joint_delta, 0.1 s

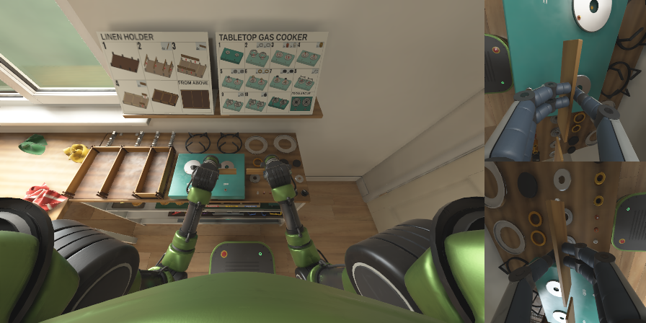R joints -19 -11 127 -17 -65 -161, 481 -126 935, 25 1 -97, -97 1 -25, 1, tips 0 -15 147, 12 3 143, -12 3 143. L joints -19 -12 128 -19 -61 -160, 482 128 939, 30 2 -95, 95 0 30, 0, tips 0 15 148, 12 0 139, -12 0 139. Torso joints 648. Base. Head 0 58. Camera 102 -5 1639, 53 0 -85, 0 -100 0

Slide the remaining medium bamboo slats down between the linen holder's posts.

R498500500498499502499t500512496i500495497m500495497 L502500501502500499500t500472486i500516489m500516489 B497521500
